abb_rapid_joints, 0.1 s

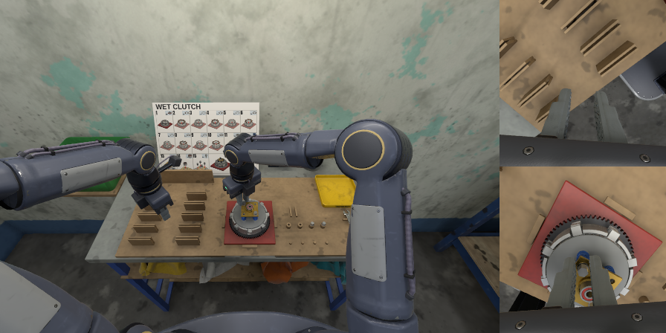R joints -17 52 18 84 -36 62 16, 490 16 113, 0 0 -100, 58 -81 0, 14. L joints 23 19 28 109 -34 60 -22, 413 246 164, 0 0 -100, -71 -70 0, 24. Torso joints 587. Base. Camera 54 0 722, 70 -1 -72, -1 -100 0
T_ROB_R: MoveAbsJ [-17.1,51.5,17.7,83.7,-35.9,61.9,15.7], vmax, fine, tool0;
T_ROB_R: g_MoveTo 14.0;
T_ROB_L: MoveAbsJ [22.9,19.0,28.4,109.4,-33.9,60.1,-22.4], vmax, fine, tool0;
T_ROB_L: g_MoveTo 23.8;
Set_torso [586.7];
Set_base [0.0,0.0,0.0];

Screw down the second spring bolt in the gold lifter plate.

T_ROB_R: MoveAbsJ [-13.7,52.9,24.1,83.8,-41.2,64.3,-11.3], vmax, fine, tool0;
T_ROB_L: MoveAbsJ [22.9,19.1,28.3,109.5,-34.1,59.9,-22.3], vmax, fine, tool0;
Set_torso [587.7];
Set_base [0.0,0.2,0.0];
